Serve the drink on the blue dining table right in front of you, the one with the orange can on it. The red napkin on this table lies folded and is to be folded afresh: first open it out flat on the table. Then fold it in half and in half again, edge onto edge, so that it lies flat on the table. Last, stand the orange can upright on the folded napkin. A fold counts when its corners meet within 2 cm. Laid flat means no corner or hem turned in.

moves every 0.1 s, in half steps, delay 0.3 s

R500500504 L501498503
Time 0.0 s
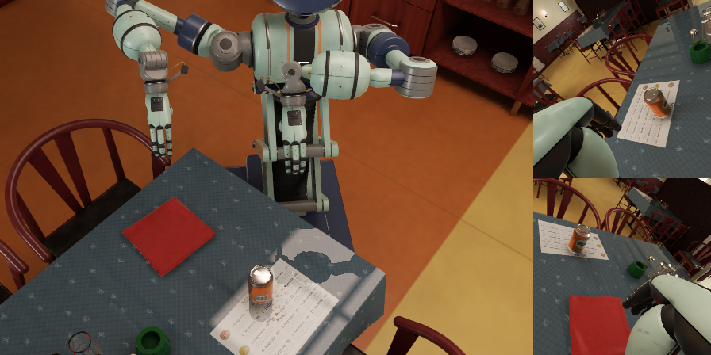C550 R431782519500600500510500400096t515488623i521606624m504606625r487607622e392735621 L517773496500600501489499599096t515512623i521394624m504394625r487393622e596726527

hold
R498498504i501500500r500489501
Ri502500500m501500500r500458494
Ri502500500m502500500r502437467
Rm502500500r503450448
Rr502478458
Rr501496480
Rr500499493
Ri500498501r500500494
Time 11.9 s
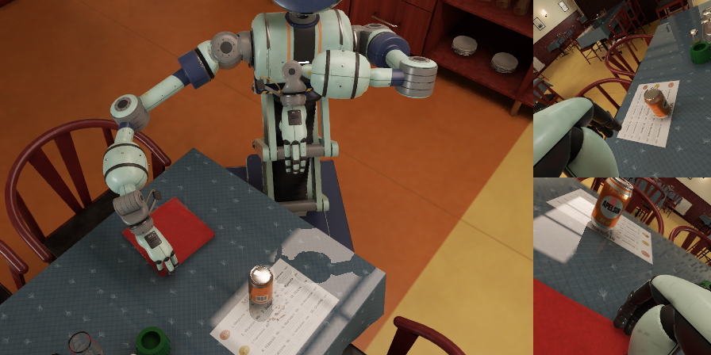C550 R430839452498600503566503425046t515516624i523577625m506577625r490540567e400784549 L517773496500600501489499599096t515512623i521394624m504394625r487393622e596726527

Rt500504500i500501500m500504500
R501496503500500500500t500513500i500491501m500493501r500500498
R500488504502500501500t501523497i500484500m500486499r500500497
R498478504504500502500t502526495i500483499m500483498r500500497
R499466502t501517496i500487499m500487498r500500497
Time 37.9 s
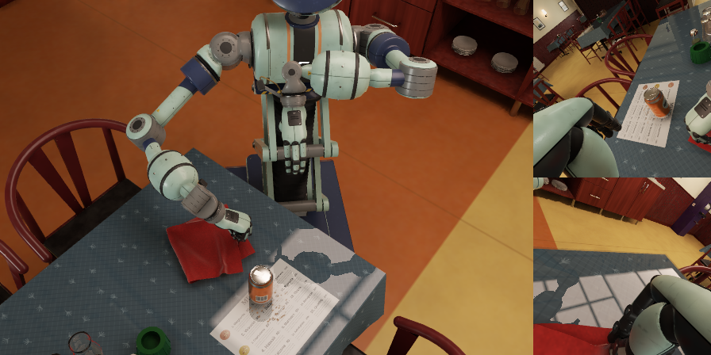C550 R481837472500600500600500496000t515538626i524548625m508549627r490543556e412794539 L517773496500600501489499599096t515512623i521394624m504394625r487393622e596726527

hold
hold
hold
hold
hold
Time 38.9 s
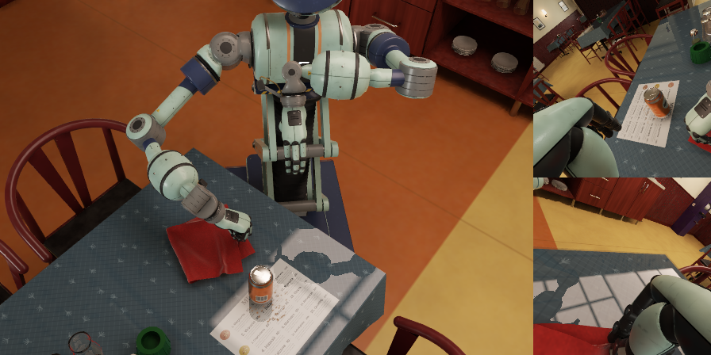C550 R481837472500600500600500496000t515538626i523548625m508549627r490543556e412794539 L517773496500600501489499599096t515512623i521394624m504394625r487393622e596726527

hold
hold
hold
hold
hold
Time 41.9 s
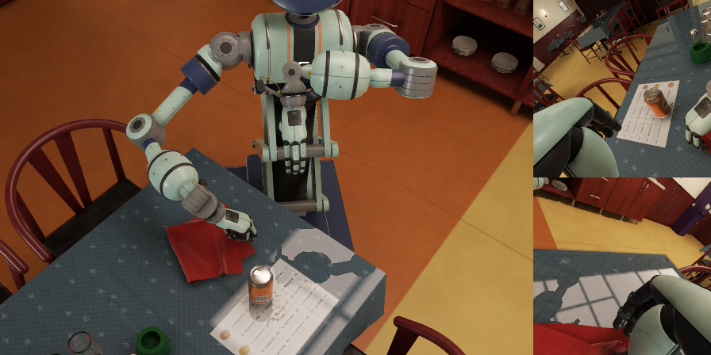C550 R481837472500600500600500496027t515526625i523568625m506568625r490540566e412794539 L517773496500600501489499599096t515512623i521394624m504394625r487393622e596726527

R499458493501514498500
R497464480501524498500
R495482468500530500500
R494492453500532500500
R490498447500532500500
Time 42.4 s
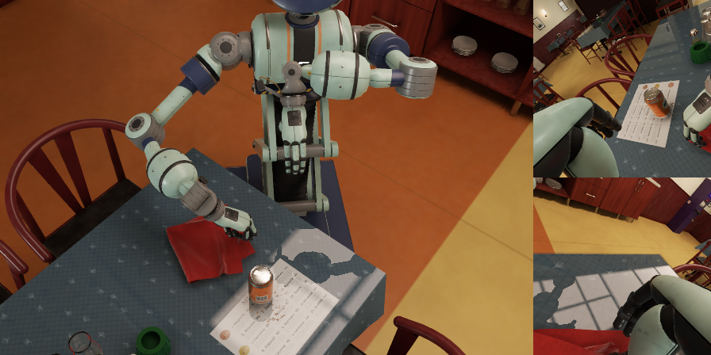C550 R481831470500600500599500486027t515526625i523568625m506568625r490540566e411792538 L517773496500600501489499599096t515512623i521394624m504394625r487393622e596726527

R491502450500532500500
R493510455501532503500
R495522459501532503500
R495528463499530502500
R498520478499518502500
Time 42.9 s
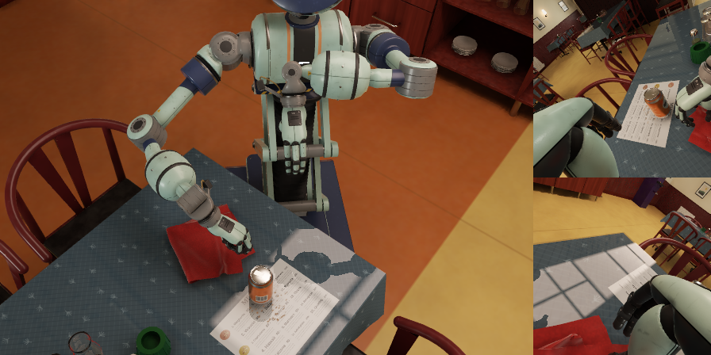C550 R479831457500600501592500460027t515526625i523568625m506568625r490540566e415792534 L517773496500600501489499599096t515512623i521394624m504394625r487393622e596726527

hold
R501498503498502499500
hold
hold
R494504506501488503500
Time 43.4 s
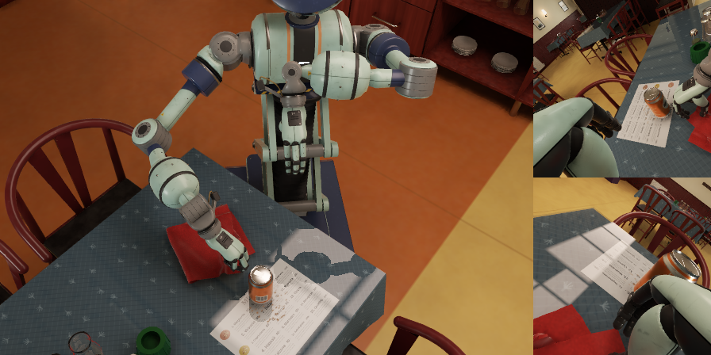C550 R478835450499600501583502445027t515526625i523568625m506568625r490540566e417793533 L517773496500600501489499599096t515512623i521394624m504394625r487393622e596726527

R492512507501478503500
R496512507499484502500
R499510506
hold
R499500502
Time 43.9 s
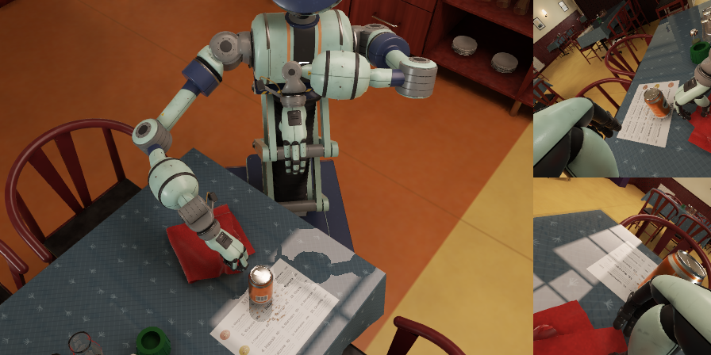C550 R477837451498600501588502453027t515526625i523568625m506568625r490540566e418794533 L517773496500600501489499599096t515512623i521394624m504394625r487393622e596726527

hold
R501498503
hold
hold
hold
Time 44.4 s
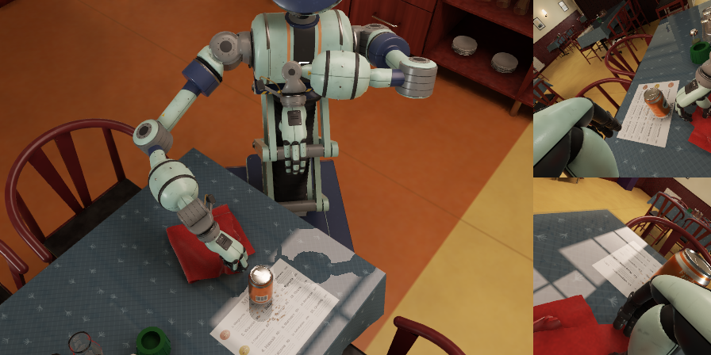C550 R477838451498600501588503453027t515526625i523568625m506568625r490540566e418794533 L517773496500600501489499599096t515512623i521394624m504394625r487393622e596726527

R501502503
R499504502
R498506504
R500504504
R500504504
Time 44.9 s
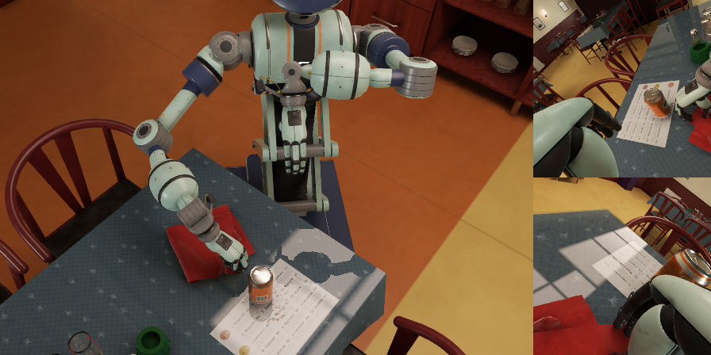C550 R477839451498600501588503453027t515526625i523568625m506568625r490540566e418794533 L517773496500600501489499599096t515512623i521394624m504394625r487393622e596726527

R501506503
hold
hold
R498506504
Ri501500501
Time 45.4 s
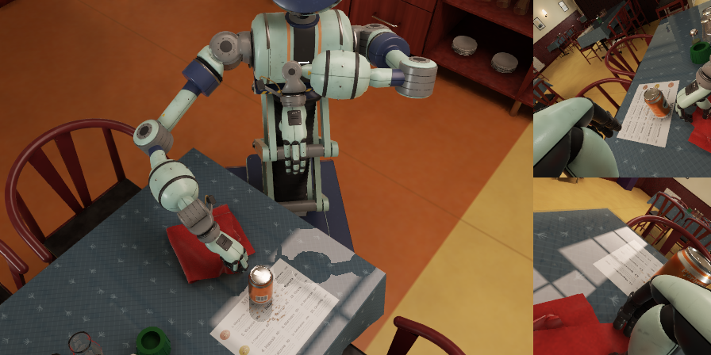C550 R477839451498600501588503453027t515526624i523568625m506568625r490540566e418794533 L517773496500600501489499599096t515512623i521394624m504394625r487393622e596726527

Rt499500500m500500501
hold
Rt500504500i500497500m500497500
Rt500505500i500494500m500495500
Rt500505500i500494500m500495500
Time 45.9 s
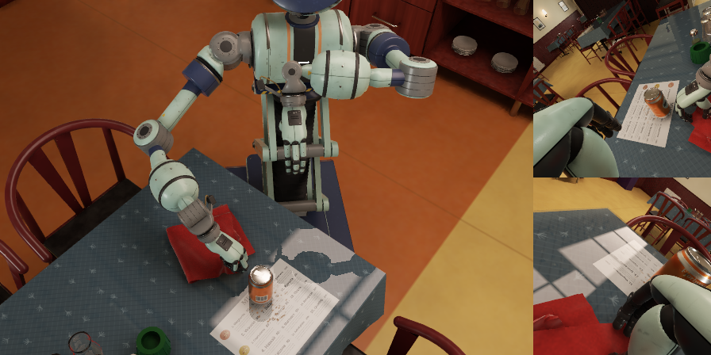C550 R477839451498600501588502453026t515526624i524567626m506567625r490540566e418794533 L517773496500600501489499599096t515512623i521394624m504394625r487393622e596726527

Rt500505500i500494500m500495500
Rt500504500i500494500m500495500
Rt500505500i500494500m500495500
Rt500505500i500494500m500495500
R500504504t500505500i500494500m500495500
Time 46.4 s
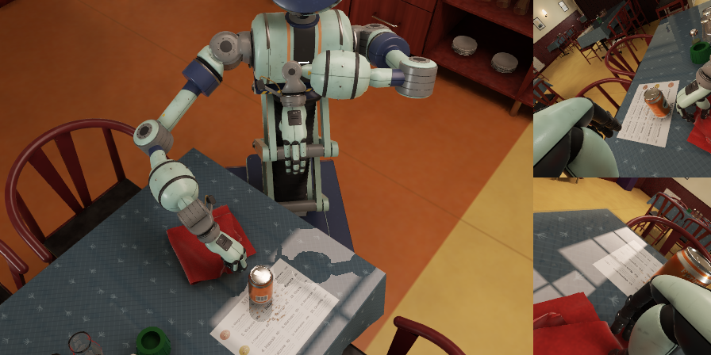C550 R477839451498600501588502453012t515532624i524558626m506560625r490540566e418794533 L517773496500600501489499599096t515512623i521394624m504394625r487393622e596726527

Rt500505500i500494500m500495500
R499506502t500505500i500494499m500495500
Rt500505500m500495500
Rm500494500
Rt501506499i498496499m500497499r500500499
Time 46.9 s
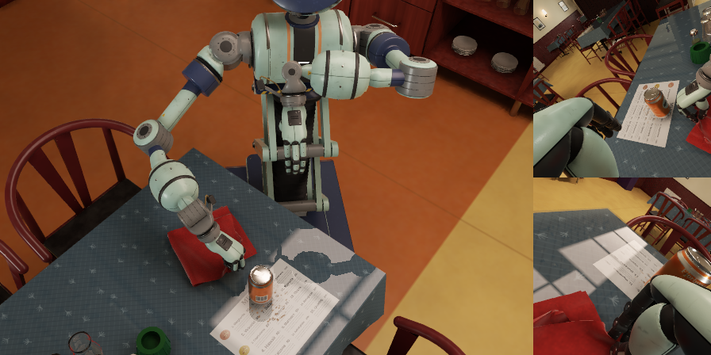C550 R477839451498600501588502453000t515538625i524550626m506552626r490540566e418794533 L517773496500600501489499599096t515512623i521394624m504394625r487393622e596726527

R498506504t501513496i497493498m499495497r500501498
Rt502519493i496491496m499492495r500500497
R498504504t502520492i497490496r500500497
Rt502519493r500500497
Rr500500497
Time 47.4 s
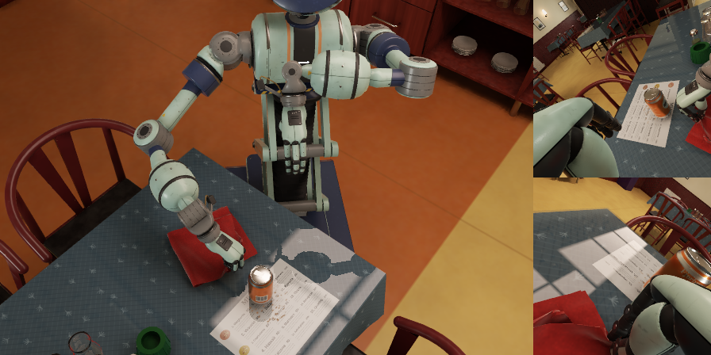C550 R477839451498600501588502453000t515540625i524549625m506551626r490540565e418794533 L517773496500600501489499599096t515512623i521394624m504394625r487393622e596726527

Rr500500497
Rr500500497
Rr500501497
Rr500501497
Li501500500r500508501
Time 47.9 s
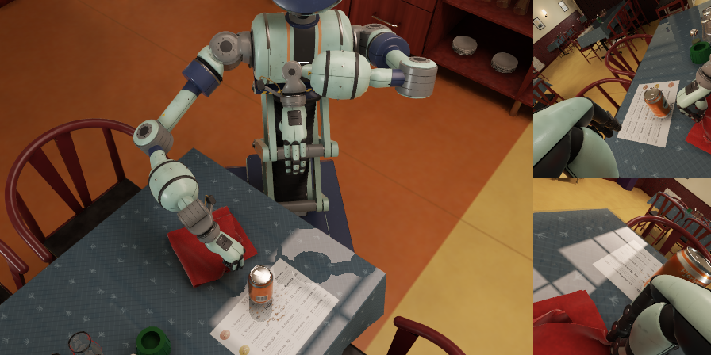C550 R477839451498600501588502453000t515540625i525548625m507551626r490540560e418794533 L517773496500600501489499599096t515512623i521394624m504394625r487393622e596726527

Rr500501498 Li502500500m501500500r500538496
Lm502500500r502563471
Rr500502499 Li502500500r502553450
Lr503527454
Lr501504473
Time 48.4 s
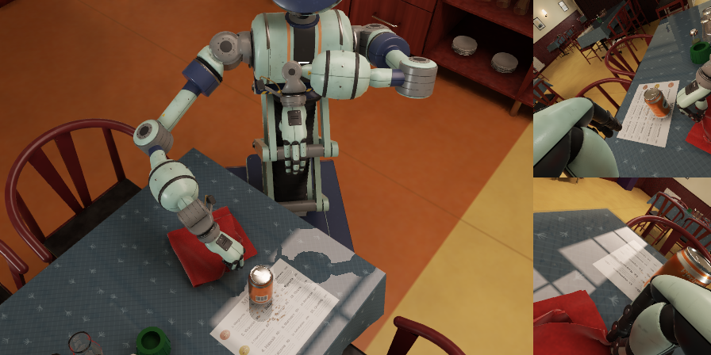C550 R477839451498600501588502453000t515540625i525548625m507551626r490542556e418794533 L517773496500600501489499599096t515512623i523395624m505394625r487434615e596726527

Lr500500491
Lr500499496
R497500501500504500500 L496510500500508500500t500497501i500506501m500503500
R491492495501510498500 L491526495500522500500t500493501i500510501m500507500
R485484490501516498500 L489540492500532500500t500490501i500512500m500510500
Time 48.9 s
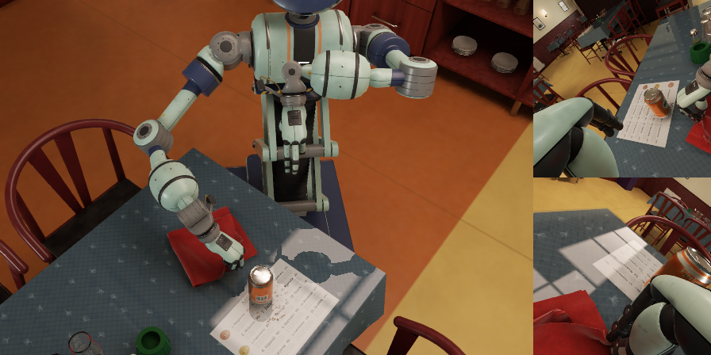C550 R477839451498600501588502453000t515540625i525548625m507551626r490543556e418794533 L517773496500600501489499599096t515512623i524395624m506394625r490460568e596726527

R482478488498516499500 L487544491498536499500t500490500i500511500m500511500
R482478490498516499500 L485544490497536501500t500490500i500510500m500511500
R481480489498516499500 L482542488499536502500t500490500i500510500m500511500
R479482489498516499500 L480544487500536500500t500489500i500510500m500511500
R478484490498518499500 L478544486500536500500t500489500i500511500m500511500
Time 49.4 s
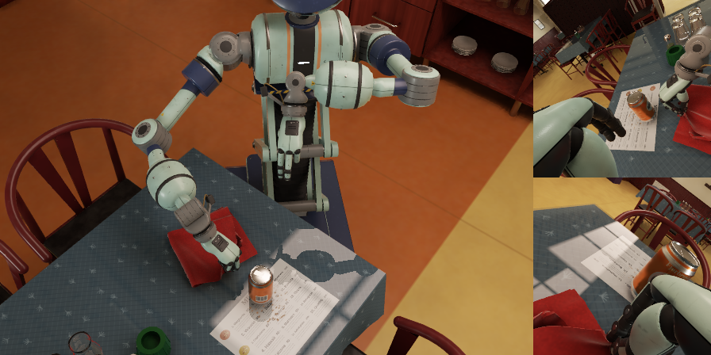C550 R474836448499600501583502444000t515540625i525548625m507551626r490543556e416793534 L515782494501600500513500599078t515501624i524410625m506406625r490460566e600734524

R478486490501518498500 L479544484499536502500t500489500i500511500m500511500e509546491
R478488490501516498500 L477544483499534502500t500489500i500505500m500510500e502542492
R476490489500514500500 L474544481499534502500t500492500i500504500m500505500
R474490490499514502500 L468546480500534500500t500497500m500504500
R471490491499514502500 L465544476500532500500t500501500i500501500m500501500
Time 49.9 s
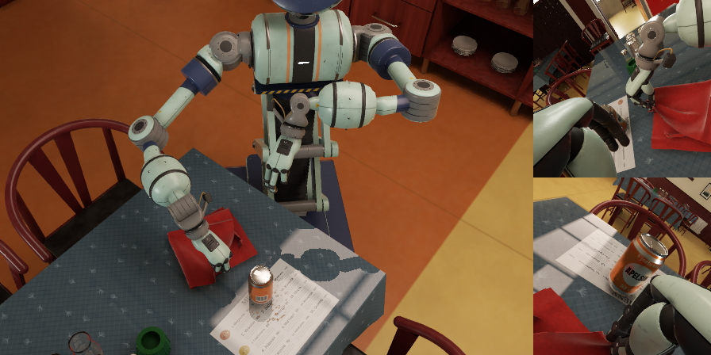C550 R469832445500600501573501431000t515540625i525548625m507551626r490543556e414791534 L509794489500600500546500589044t515484624i524427625m506424625r490460566e602744522

R469490490498514499500 L462542473500532500500t500496499i500503499m500504499r500500499
R469490490498514499500 L462544473500534500500t500499500i499500500m501500500r500500499
R469492490500514500500 L460546474499534502500t500498500i500501500m500501500
R469492490500516500500 L462548474499532502500i500499500m500499500r500500501
R466494491500516500500 L463548475498532499500i500499500
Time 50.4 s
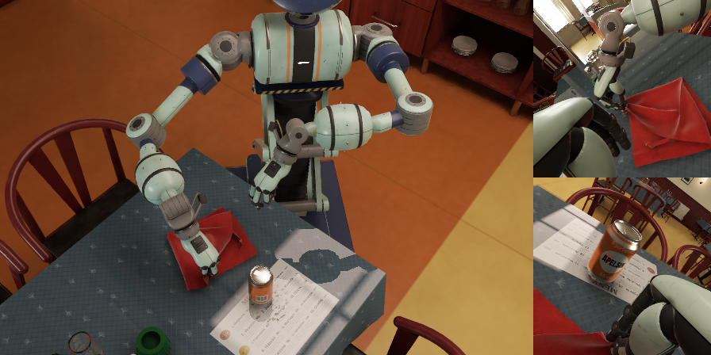C550 R461830441500600500563500422000t515540625i525548625m507551626r490543556e412789535 L500806482501600500571499570033t515478624i524430625m506430625r490460566e596755520

R468496492500514500500 L466548479498532499500
R473498492500512500500 L470550484500528500500
R474500493499510502500 L475554487500522500500
R472502494499508502500 L477556488501518498500t500501500
R480502496500506500500 L483544493501512498500
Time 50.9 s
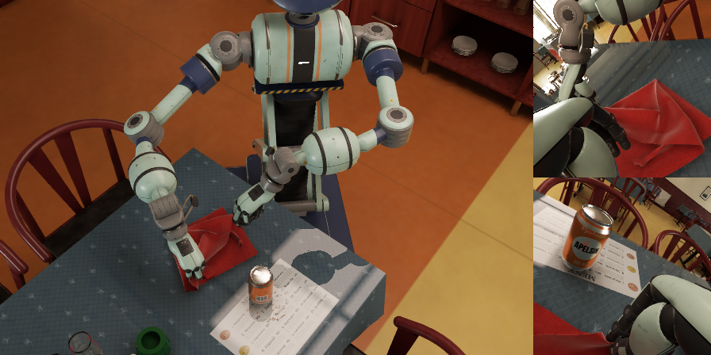C550 R452829438500600501551500414000t515540625i525548625m507551626r490543556e411788536 L489822474501600500590499543033t515477624i523429625m506429625r490460566e584766519

R491502500 L491520500498506499500
hold
hold
hold
hold
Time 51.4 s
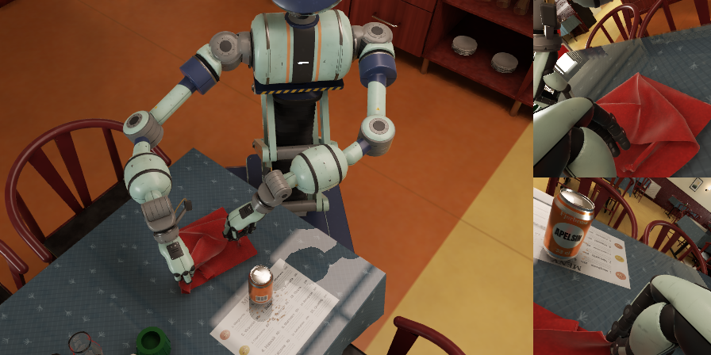C550 R447830436500600501547501412000t515540625i525548625m507551626r490543556e411788536 L485831471502600501594498534034t515478624i523429625m506429625r490460566e577773520

L502496505
hold
R500496504 L502496505
Le486504501
hold
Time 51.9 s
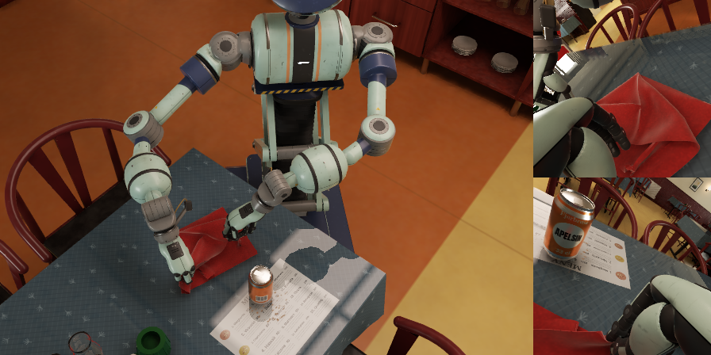C550 R448830436500600501547501412000t515540625i525548625m507551626r490543556e411788536 L486830471502600500594498534034t515478624i523429625m506429625r490460566e578773520

hold
hold
hold
hold
L500506504500488500500t500497500i500503500m500503500
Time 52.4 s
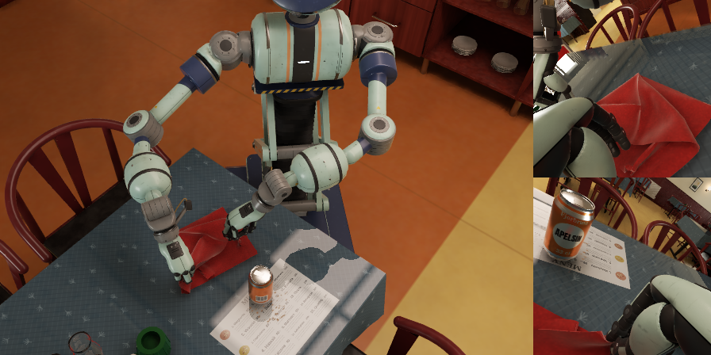C550 R448830436500600501547501412000t515540625i525548625m507551626r490543556e411788536 L485830472502600500594498534034t515478624i523429625m506429625r490460566e578772520

L498514504500476500500t500496500i500501500m500501500r500500499
L498518504500478500500t501484497i500507499m500506499r500500497
L500520504500486500500t500499500i500501500m500501500r500500499
L502522505500492500500t500494498i500504499m500504499e490532506
L500518504t499506502i500499501m500499501r500500502e489536508
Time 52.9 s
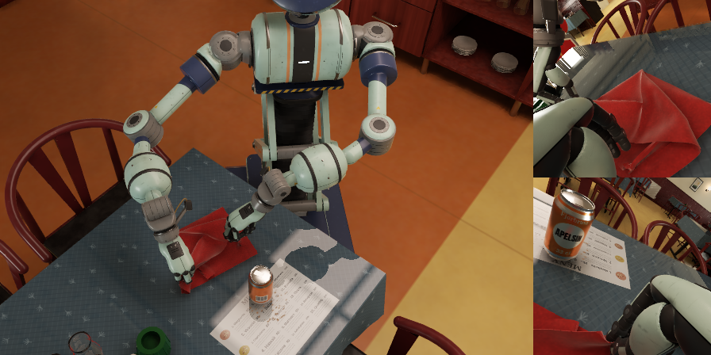C550 R448830436500600501547501412000t515540625i525548625m507551626r490543556e411788536 L485833471502600501589498545026t515472624i523431625m506431625r490460565e578772520

L500510504r500500501e492524507
Lt500505501e491512504
hold
hold
hold
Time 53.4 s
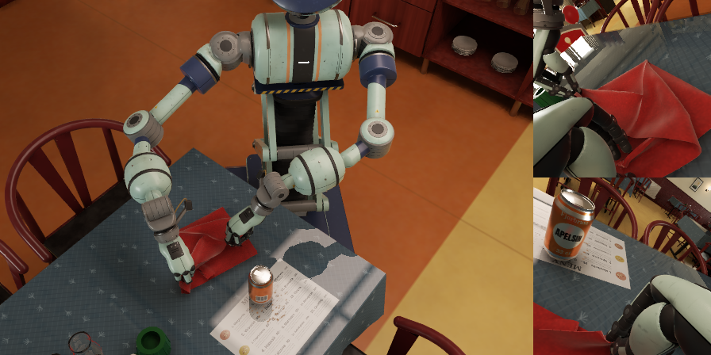C550 R448830436500600501547501412000t515540625i525548625m507551626r490543556e411788536 L485837472501600501587498549026t515474625i523433626m506432625r490460566e578776520

L503502504
L502508505
L502510505
L500508504
L500504504
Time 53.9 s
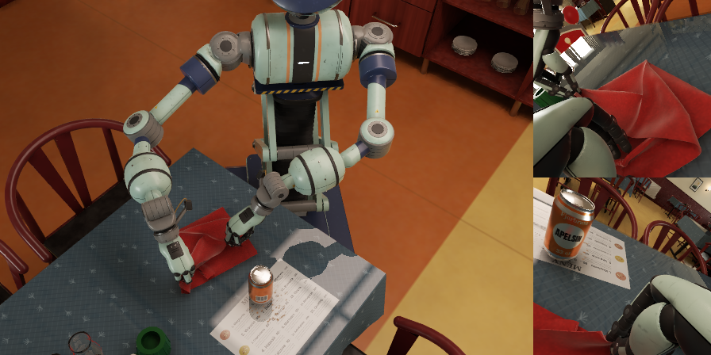C550 R448830436500600501547501412000t515540625i525548625m507551626r490543556e411788536 L485838472501600501587498548027t515474624i523433626m506432625r490460566e578777520

hold
hold
hold
R497510514 Lt500497500i500504500m500504500
R496524525t502518493 Lt500495500i500506500m500505500
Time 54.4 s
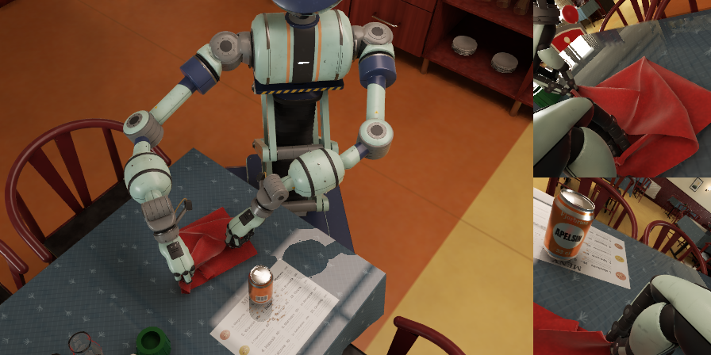C550 R448830436500600501547501412000t515540625i525548625m507551626r490543556e411788536 L485840472501600501587498548027t515474624i523433626m506432625r490460566e577778521

R494530528i496492497 Li500506500m500505500
R493528526 Lt500496500i500506500m500505500
R497524519 Lt500497500i500506500m500505500
R498516512 Lt500497501i500506500m500505500
R499512506 Lt500496500i500507499m500505499
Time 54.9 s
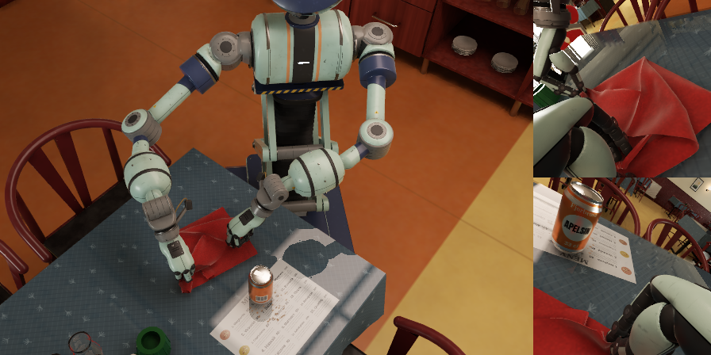C550 R446836441500600501547501412000t515539625i525548625m507550626r490543556e408790541 L485840472501600501587498548016t515470624i524439626m506438625r490460566e577778521

R500508504 Lt500495500i500507499m500505500
R500506504 Lt500494500i500506500m500505500
Rt502518494 Li500505500m500504500
Lt500495500i500505499m500505500
Lt499494500m500505500
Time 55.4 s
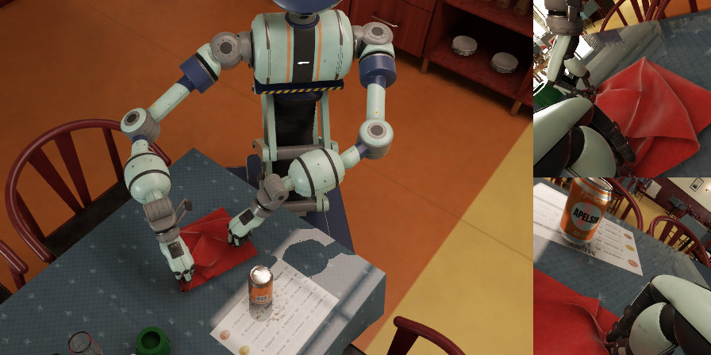C550 R446839442500600500547500412000t515539625i524548625m507550626r490543556e408791542 L485840472501600501587498548001t515464625i524449625m506446626r490460566e577778521

Lt500493499m500505499
Lt500492499m500505499
Lt500494498i499502499m500504498
Lt501489496i498504498m499506496r500500498
Lt501483494i497506498m499509495r500500497
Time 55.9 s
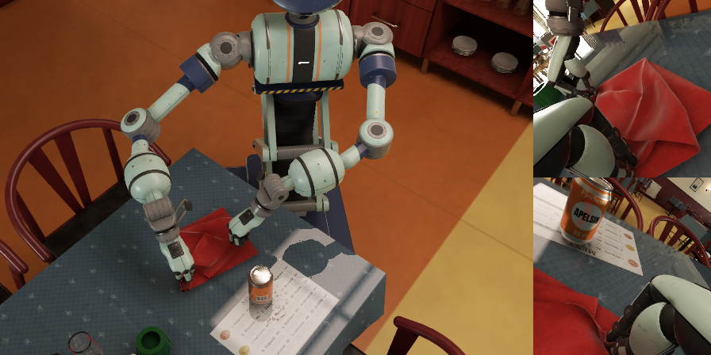C550 R446839442500600500547500412000t515540625i524548625m507550626r490543556e407791542 L485840472501600501587498548000t515460626i524453625m506449627r490460566e577778521

Lt501482493i497506497m499510495r500500497
Lr500500497
Li498508497m499506497r500500497
Lr500500497
L503500504r500500497
